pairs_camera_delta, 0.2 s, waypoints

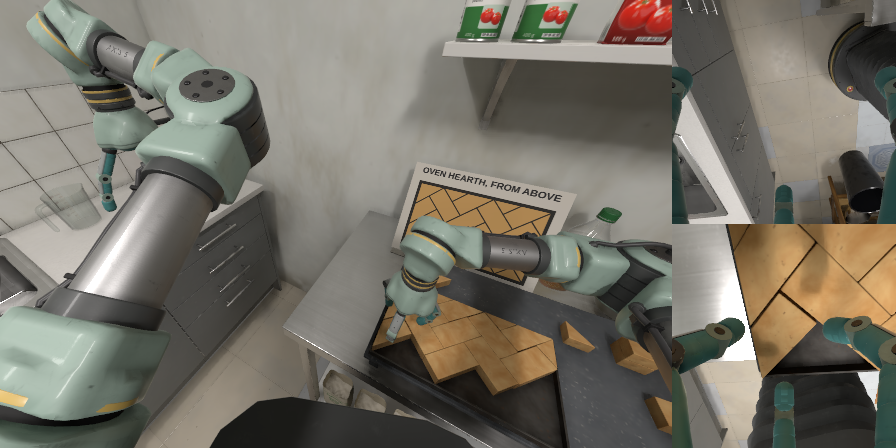R 143 207 529, -2 74 68, 42 62 -66, 69, tips 0 -43 146, 37 21 146, -36 21 146. L -364 -76 491, 0 78 63, 99 9 -11, 142, tips 0 82 147, 71 -41 147, -71 -41 147. Base. Camera 627, 0 -78 -63

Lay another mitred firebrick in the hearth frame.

R: position x=+13 y=-11 z=+14 rotation rx=+0.0 ry=-9.4 rz=-8.8 grip=+1 thumb thumb_x=+0 thumb_y=+0 thumb_z=+0 index index_x=+1 index_y=+0 index_z=+0 middle middle_x=+0 middle_y=+0 middle_z=+0 | L: position x=+0 y=+0 z=+0 | base forward=+0 left=+0 turn_left=+0.0
